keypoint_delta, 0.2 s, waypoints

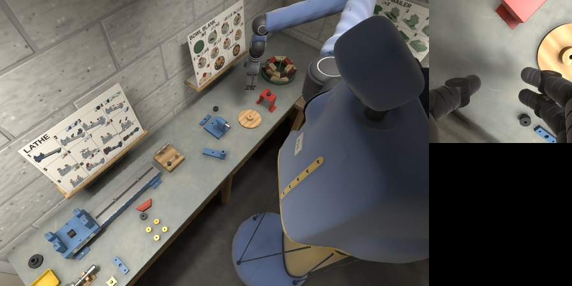R 196 1091 1107, -6 100 6, 0 6 -100, 49, tips 0 -36 176, 15 35 178, -15 35 178. Base. Camera 2106, 0 84 54, 100 0 0

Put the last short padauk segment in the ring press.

R473499471489500503512501496t500499500i500501500m500501500 B500500500
